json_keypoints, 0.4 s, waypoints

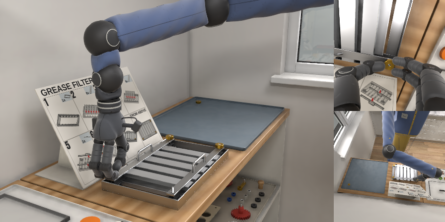R 695 286 46, 0 0 -100, -25 97 0, 15, tips 0 -22 159, 15 16 161, -15 16 161. Base. Camera 56 973 488, 54 -80 -28, -83 -56 -1
{"arm": {"points": [694.2, 286.8, 166.4, 699.0, 269.4, 46.4, 690.3, 303.4, 46.3], "thumb": [0.0, -21.5, 158.5], "index": [15.2, 16.1, 161.0], "middle": [-15.2, 16.0, 161.2]}, "base": [0.0, 0.0, 0.000]}

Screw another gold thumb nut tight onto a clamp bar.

{"arm": {"points": [695.9, 287.5, 167.2, 690.6, 278.2, 47.3, 701.1, 295.9, 47.2], "thumb": [0.0, -14.0, 155.1], "index": [15.2, 9.2, 156.6], "middle": [-15.2, 8.3, 157.3]}, "base": [0.1, 0.0, 0.000]}
